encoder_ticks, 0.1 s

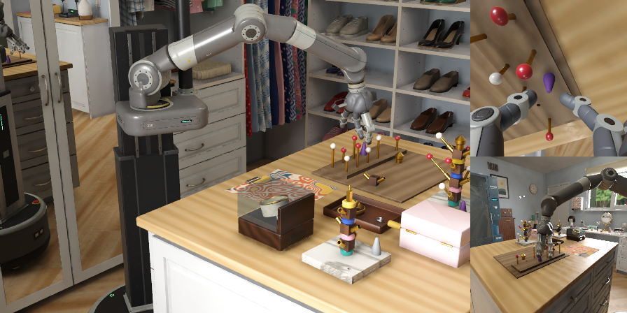R joints -56 58 31 67 -47 60 -101, 273 718 94, 2 20 -98, -99 11 0, 33, tips 0 -30 176, 30 124 157, 0 27 178, -30 125 157. Torso joints 850. Base. Camera 2202 -452 823, -89 31 -34, 34 94 -2
1414,2705,2406,2811,1514,2727,903,33,0,-30,176,30,124,157,0,27,178,-30,125,157,850,0,0,2048

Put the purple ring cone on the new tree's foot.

1412,2712,2404,2810,1513,2720,907,33,0,-30,176,30,125,157,0,27,179,-30,125,157,850,0,0,2048
